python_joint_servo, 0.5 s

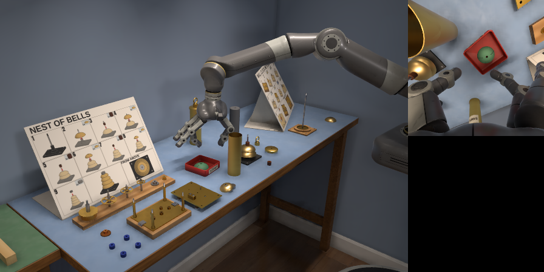R joints -30 57 20 55 -39 80 -38, 634 467 97, 3 5 -100, 48 88 6, 62, tips 0 -44 169, 30 124 157, 0 42 171, -30 125 157. Torso joints 755. Camera -373 1380 701, 69 -61 -39, -66 -75 0
arm.servo_j([-0.519, 0.998, 0.341, 0.953, -0.686, 1.393, -0.659])
arm.gripper.move(0.062)
arm.move_thumb(0.000, -0.044, 0.169)
arm.move_index(0.030, 0.124, 0.157)
arm.move_middle(0.000, 0.042, 0.171)
arm.move_ring(-0.030, 0.125, 0.157)
torso.move(0.755)

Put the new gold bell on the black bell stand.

arm.servo_j([-0.305, 0.732, 0.389, 1.264, -0.646, 1.374, -0.910])
arm.gripper.move(0.052)
arm.move_thumb(0.000, -0.040, 0.167)
arm.move_index(0.030, 0.121, 0.160)
arm.move_middle(0.000, 0.037, 0.169)
arm.move_ring(-0.030, 0.122, 0.159)
